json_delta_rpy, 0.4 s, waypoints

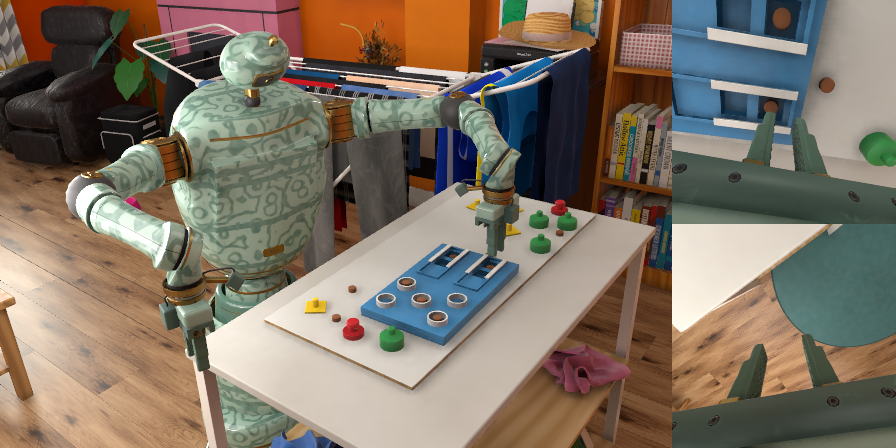R 643 -361 105, 0 0 -100, 100 -1 0, 41. L 598 360 69, 0 0 -100, -29 96 0, 21. Base. Camera 1589 -588 786, -79 43 -43, 50 86 -6

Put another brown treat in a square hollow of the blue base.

{"right": {"position": {"x": 0.0, "y": 0.7, "z": 0.4}, "rotation": {"roll": -0.1, "pitch": 0.0, "yaw": 0.0}}, "left": {"position": {"x": -25.4, "y": 152.8, "z": 15.6}, "rotation": {"roll": 0.0, "pitch": 0.1, "yaw": -22.4}}, "base": {"forward": 0.0, "left": -0.1, "turn_left": 0.0}}
